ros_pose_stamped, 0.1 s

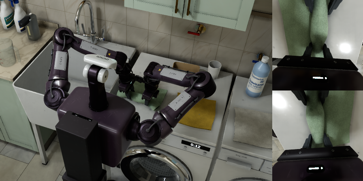R 452 -72 29, 16 13 -98, 99 -5 15, 37. L 456 37 28, 15 -14 -98, -99 5 -16, 35. Base. Camera -737 -508 1361, 65 28 -70, 41 -91 1
right_pose: {position: {x: 0.4519, y: -0.0724, z: 0.0287}, orientation: {x: 0.716, y: 0.690, z: 0.103, w: 0.008}}
right_gripper: {position: 0.0367}
left_pose: {position: {x: 0.4560, y: 0.0370, z: 0.0283}, orientation: {x: -0.683, y: 0.723, z: -0.104, w: 0.007}}
left_gripper: {position: 0.0353}
base: {forward: 0.0000, left: 0.0000, turn_left: 0.000}

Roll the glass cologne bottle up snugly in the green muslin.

right_pose: {position: {x: 0.4522, y: -0.0722, z: 0.0293}, orientation: {x: 0.717, y: 0.690, z: 0.095, w: -0.003}}
right_gripper: {position: 0.0288}
left_pose: {position: {x: 0.4561, y: 0.0363, z: 0.0280}, orientation: {x: -0.684, y: 0.723, z: -0.096, w: -0.005}}
left_gripper: {position: 0.0273}
base: {forward: -0.0001, left: 0.0002, turn_left: 0.000}
